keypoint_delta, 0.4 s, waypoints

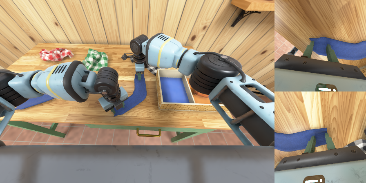R 12 433 425, 0 100 0, -5 0 100, 32. L -98 433 198, 0 100 1, 80 0 60, 42. Base. Head 0 55. Camera 1247, 0 82 57, 100 0 0

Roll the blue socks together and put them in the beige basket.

L500500500504500503496500497 B500500500
